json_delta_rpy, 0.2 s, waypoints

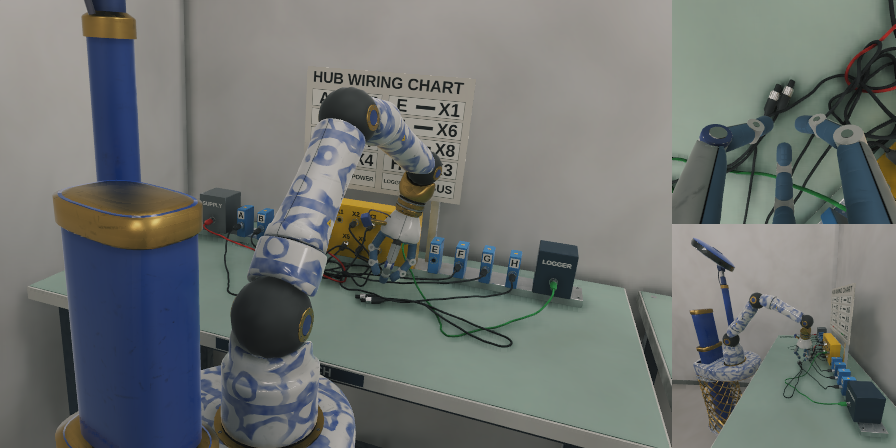R 552 79 65, -13 20 -97, 92 39 -5, 28, tips 0 -22 147, 19 11 147, -19 11 146. Base. Camera -485 -437 545, 81 51 -31, 55 -83 6

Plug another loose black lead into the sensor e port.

{"arm": {"position": {"x": -12.6, "y": 23.0, "z": -3.3}, "rotation": {"roll": -6.6, "pitch": 5.3, "yaw": 0.2}, "index": {"index_x": 0.3, "index_y": 0.1, "index_z": 0.3}, "middle": {"middle_x": -0.1, "middle_y": 0.1, "middle_z": 0.0}}, "base": {"forward": -0.1, "left": 0.0, "turn_left": 0.0}}
